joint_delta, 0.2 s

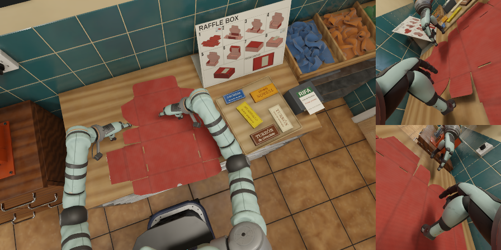R joints 52 28 -6 82 100 -106 -6, 586 -153 83, 5 13 -99, 39 91 14, 47, tips 13 0 102, 12 83 104, 5 37 62. L joints 58 21 -15 79 93 -99 -3, 588 58 82, 5 -12 -99, -35 93 -13, 47, tips 13 0 102, 13 -83 104, 6 -36 63. Torso joints 229. Base. Camera 256 -112 1010, 28 -10 -95, -33 -94 1

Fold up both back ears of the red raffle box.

R470527523506518496481512t500491502i500505500m500500500 L522450474463452538489512t500509502i500494500m500500500 B500500500
